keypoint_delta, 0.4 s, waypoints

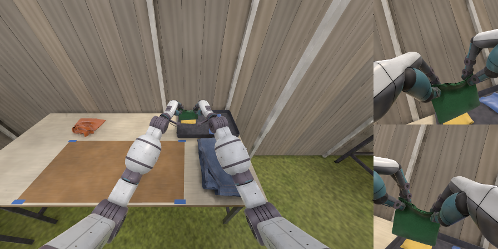R 63 511 722, -39 65 65, 0 -70 71, 0, tips 20 46 154, 30 63 155, 6 66 153. L -44 513 724, 39 65 65, 0 70 -71, 0, tips 21 -48 153, 31 -67 155, 6 -69 154. Base. Head 0 42. Camera 1550, 0 67 74, 100 0 0

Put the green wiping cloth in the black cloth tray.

R500589623500503497500496503t504521493i499489496m500497499 L498587621500500501500500501t502485495i498512495m500502498 B500500500 E500500
